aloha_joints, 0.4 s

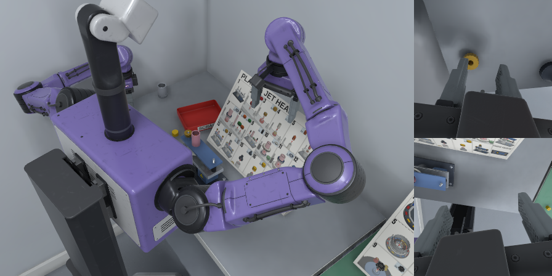R joints 140 49 76 107 -5 -130 95, 400 -180 383, 0 0 -100, 19 -98 0, 94. L joints 147 114 33 116 -68 -119 23, 366 477 58, 0 -1 -100, -47 -88 1, 41. Torso joints 824. Base. Camera -257 -594 1014, 51 51 -70, 71 -71 0
[2.564, 1.994, 0.576, 2.022, -1.194, -2.075, 0.408, 0.44, 2.435, 0.848, 1.325, 1.868, -0.093, -2.262, 1.654, 1.00, 0.824, 0.000, 0.000, 0.000]

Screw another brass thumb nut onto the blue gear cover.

[2.566, 2.010, 0.576, 1.967, -1.234, -2.057, 0.423, 0.44, 2.436, 0.847, 1.325, 1.867, -0.091, -2.263, 1.655, 1.00, 0.824, 0.000, 0.000, 0.000]
